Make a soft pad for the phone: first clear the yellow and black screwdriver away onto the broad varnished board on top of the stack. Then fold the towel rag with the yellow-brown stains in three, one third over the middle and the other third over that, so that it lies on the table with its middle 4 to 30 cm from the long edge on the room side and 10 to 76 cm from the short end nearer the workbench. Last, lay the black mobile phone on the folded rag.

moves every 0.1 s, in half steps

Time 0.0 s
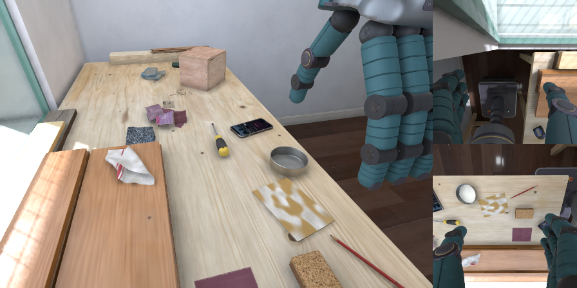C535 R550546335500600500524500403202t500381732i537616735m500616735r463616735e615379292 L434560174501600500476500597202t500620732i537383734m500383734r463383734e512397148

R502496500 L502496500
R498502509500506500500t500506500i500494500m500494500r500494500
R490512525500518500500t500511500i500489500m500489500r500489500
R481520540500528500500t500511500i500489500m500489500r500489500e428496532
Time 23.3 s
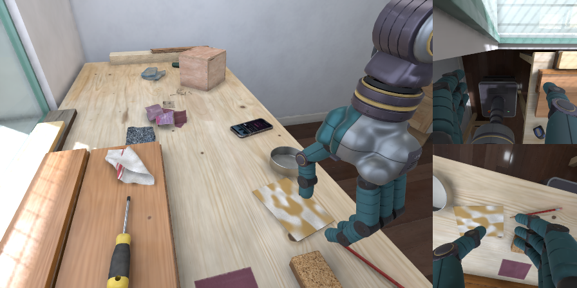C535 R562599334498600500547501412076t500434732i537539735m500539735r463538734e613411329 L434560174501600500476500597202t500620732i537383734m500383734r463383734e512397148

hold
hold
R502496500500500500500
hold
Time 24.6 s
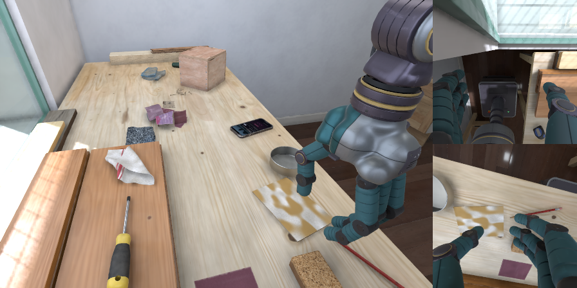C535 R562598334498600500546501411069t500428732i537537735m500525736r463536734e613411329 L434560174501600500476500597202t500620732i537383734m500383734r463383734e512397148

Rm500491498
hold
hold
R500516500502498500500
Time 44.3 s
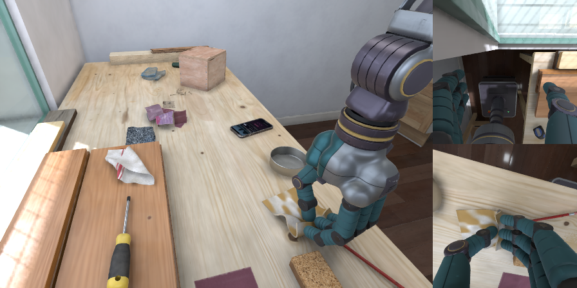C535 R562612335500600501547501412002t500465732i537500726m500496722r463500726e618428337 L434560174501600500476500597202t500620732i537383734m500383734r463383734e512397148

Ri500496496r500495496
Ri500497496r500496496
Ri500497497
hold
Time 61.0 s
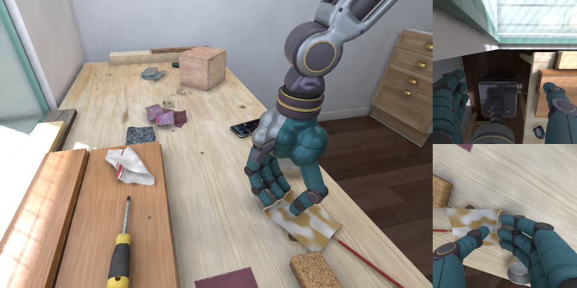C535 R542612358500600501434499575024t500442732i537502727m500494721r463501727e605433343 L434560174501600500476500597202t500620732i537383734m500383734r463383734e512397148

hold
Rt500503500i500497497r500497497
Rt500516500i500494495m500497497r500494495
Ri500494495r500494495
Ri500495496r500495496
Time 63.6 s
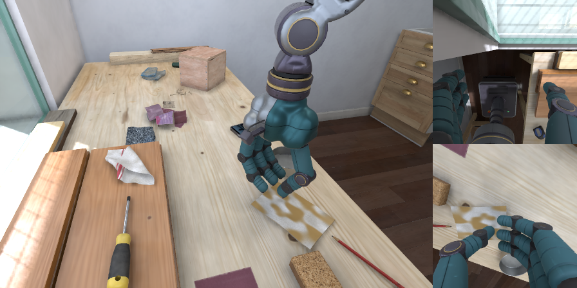C535 R537605363501600500434501575005t500458732i537494720m500491718r463494720e604431343 L434560174501600500476500597202t500620732i537383734m500383734r463383734e512397148

hold
hold
R501496498500500500500
hold
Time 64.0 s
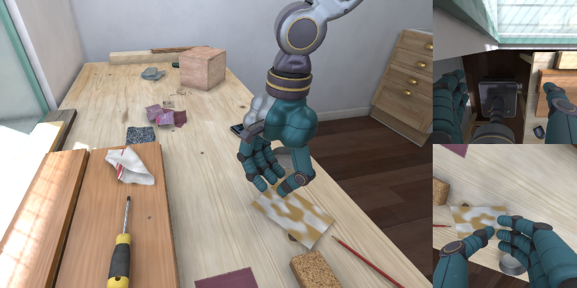C535 R537605363501600500434501575005t500458732i537494720m500491718r463494720e604431343 L434560173501600500476500597202t500620732i537383734m500383734r463383734e512397148

hold
Rt500488500i500513507m500513507r500513507
hold
Ri500513507m500512507r500513507
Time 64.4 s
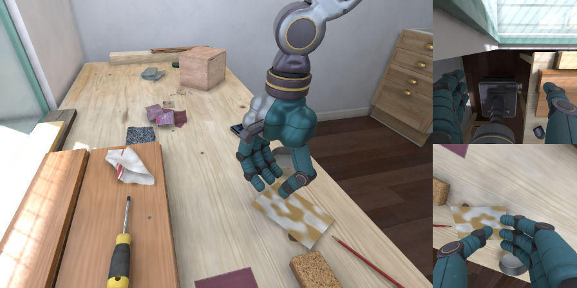C535 R537605363501600500434501575022t500450732i537503726m500500723r463503726e603431343 L434560173501600500476500597202t500620732i537383734m500383734r463383734e512397148

Rt500495500i500514506m500507505r500514506
Ri500513505m500505504r500513505
Ri500512504m500504504r500512504
Ri500511502m500504503r500511502
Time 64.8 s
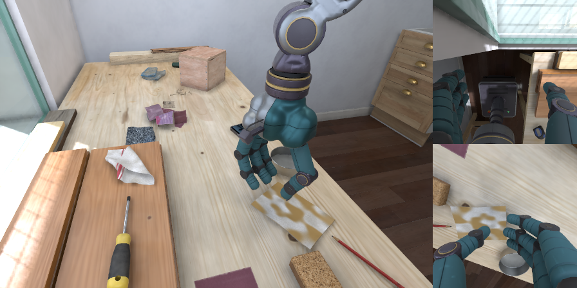C535 R537605363501600500434501575033t500446732i537517732m500507728r463517732e603431343 L434560173501600500476500597202t500620732i537383734m500383734r463383734e512397148

Ri500511502m500504504r500511502
Ri500510501m500504503r500510501
Ri500511501m500504503r500511501
Rm500503502r500508501
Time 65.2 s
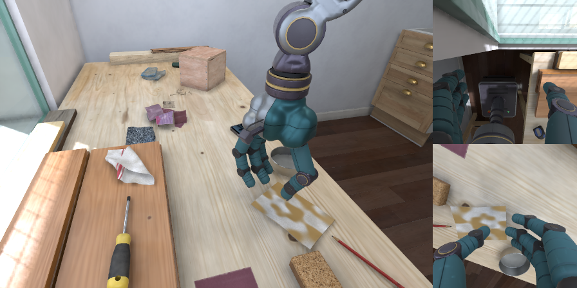C535 R537605363501600500434501575039t500445732i537532734m500513733r463531734e603431343 L434560173501600500476500597202t500620732i537383734m500383734r463383734e512397148

hold
hold
R499512502
R495524505500498500500
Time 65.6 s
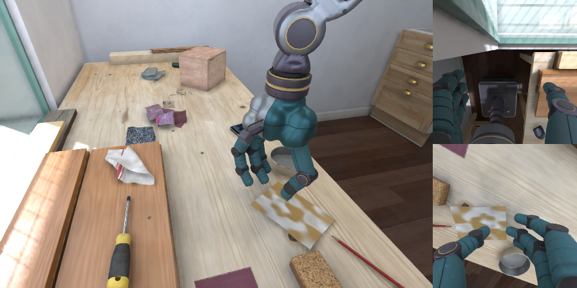C535 R537605364501600500434501575041t500445732i537536734m500515734r463536735e603432343 L434560173501600500476500597202t500620732i537383734m500383734r463383734e512397148

R495530503
R499520502
R503514497
R504508499
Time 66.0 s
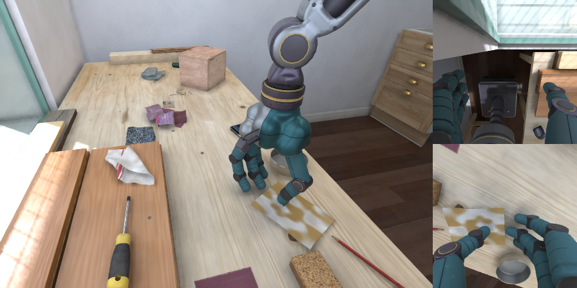C535 R536611364501600499433502574041t500445732i537536734m500515734r463536735e602437345 L434560174501600500476501597202t500620732i537383734m500383734r463383734e512397148

R502506500
R500504500
hold
R502502500
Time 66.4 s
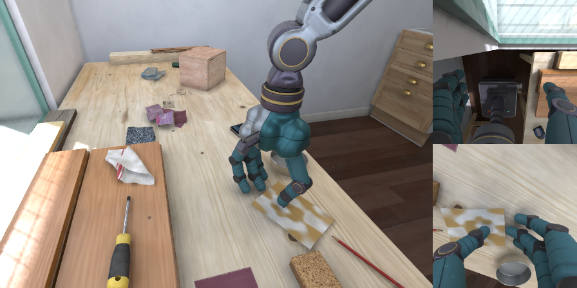C535 R536612364502600499433502574042t500445732i537536734m500515734r463536734e602438346 L434560173501600500476500597202t500620732i537383734m500383734r463383734e512397148

Rr500501500
Ri500500501
Rr500502500
Rt500516500i500500502r500503501
Rr500501500
Ri500501501r500499500
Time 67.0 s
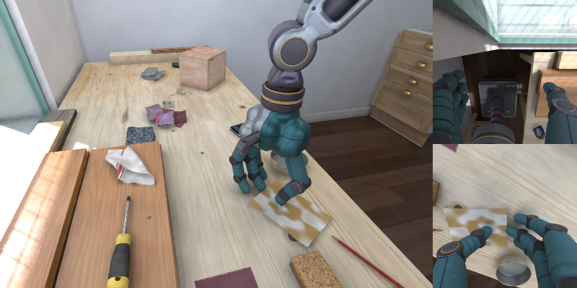C535 R536612364501600499433502574032t500454732i537536735m500515734r463538735e602438346 L434560173501600500476500597202t500620732i537383734m500383734r463383734e512397148

Ri500502500
hold
Ri500502499
hold
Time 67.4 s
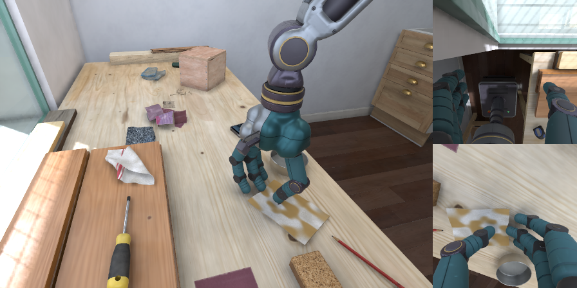C535 R536612364501600499433502574028t500459732i537537735m500515734r463537735e602438346 L434560173501600500476500597202t500620732i537383734m500383734r463383734e512397148

Ri500501498
Ri500500499
Ri500499500
Ri500499501r500499500
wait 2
Rm500488494
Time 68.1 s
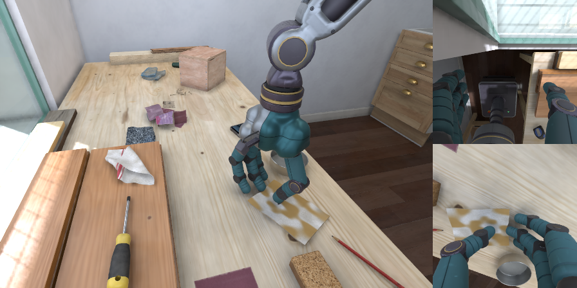C535 R536612364502600499433502574028t500459732i537537734m500515734r463536735e602438346 L434560173501600500476500597202t500620732i537383734m500383734r463383734e512397148

hold
Rm500489494
Rm500493495
Rm500495496
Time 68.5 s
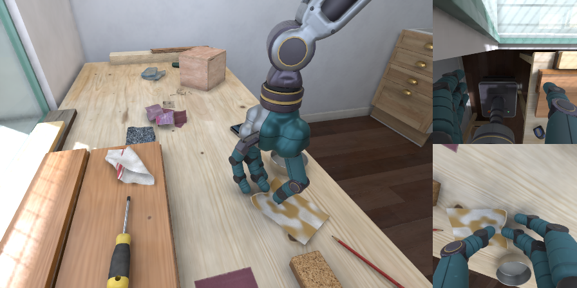C535 R536612364502600499433502574014t500459732i537536734m500502727r463536735e602438346 L434560173501600500476500597202t500620732i537383734m500383734r463383734e512397148

Rr500501500
hold
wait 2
R502498500503500503500r500501501
R501496498505500505500
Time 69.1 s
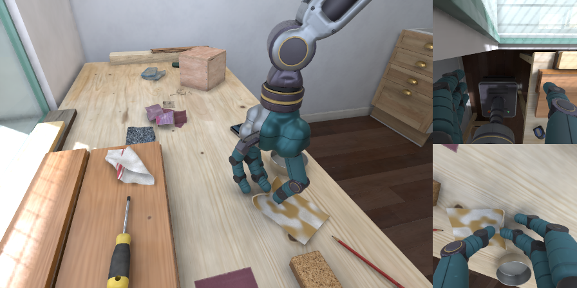C535 R536612364501600499433502574011t500460732i537536734m500499725r463537735e602438346 L434560174501600500476500597202t500620732i537383734m500383734r463383734e512397148

R501496498
Rr500499499
hold
hold
Ri500493501r500492501
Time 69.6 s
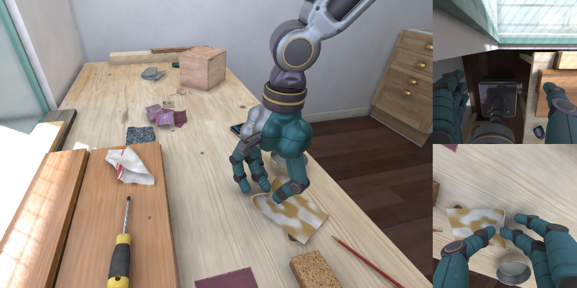C535 R536612364500600501433500574011t500460732i537536734m500499725r463536734e602437345 L434560174501600500476500597202t500620732i537383734m500383734r463383734e512397148

Ri500491499r500490499
Ri500490499r500489499
Ri500489498r500488498
Ri500490498r500489498
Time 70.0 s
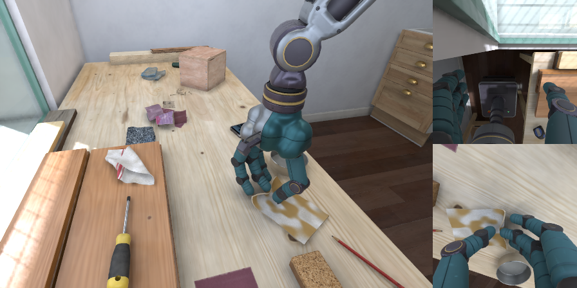C535 R536612364500600501433500574011t500460732i537525733m500499725r463524734e602437345 L434560173501600500476500597202t500620732i537383734m500383734r463383734e512397148

Ri500490498r500489498
Ri500490498r500489497
Ri500490498r500489497
Ri500490498r500491497
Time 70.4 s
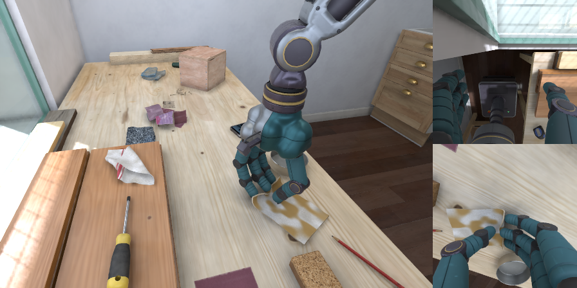C535 R536612364500600501433500574011t500460732i537511731m500499725r463508730e602437345 L434560173501600500476500597202t500620732i537383734m500383734r463383734e512397148

Ri500492498
hold
hold
hold
Rm500514506
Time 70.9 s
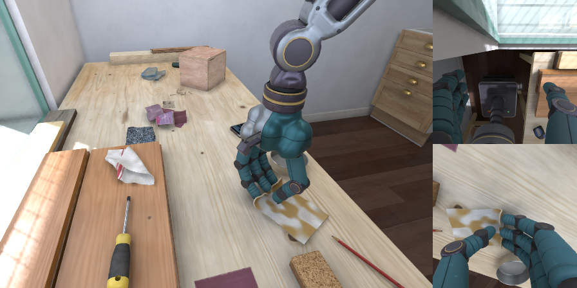C535 R536612364500600500433500574011t500460732i537505729m500499725r463505729e602437345 L434560173501600500476500597202t500620732i537383734m500383734r463383734e512397148

hold
Rm500513506
Rm500507504
Rm500505503
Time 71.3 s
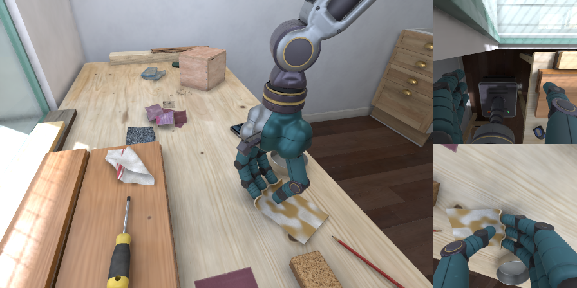C535 R536612364500600500433500574027t500460732i537505729m500515733r463505729e602437345 L434560173501600500476500597202t500620732i537383734m500383734r463383734e512397148

Rm500504503
hold
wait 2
Rm500486494
hold
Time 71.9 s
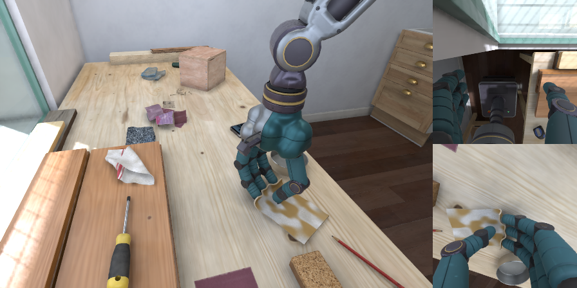C535 R536612364500600500433500574022t500460732i537505729m500511732r463505729e602437345 L434560173501600500476500597202t500620732i537383734m500383734r463383734e512397148

Rm500486494
Rm500490494
Rm500492495
Rm500494496
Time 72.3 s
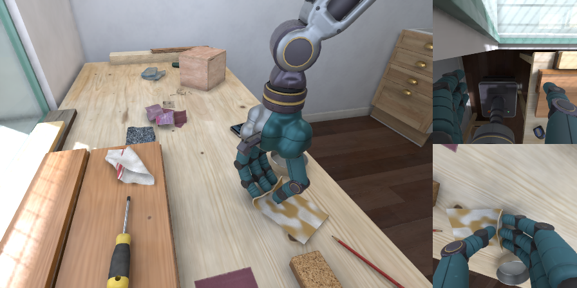C535 R536612364500600500433500574009t500460732i537505729m500498725r463505729e602437345 L434560173501600500476500597202t500620732i537383734m500383734r463383734e512397148

Rm500496496
Rm500497496
Rm500498497
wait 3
Rt500503500m500497497r500497498
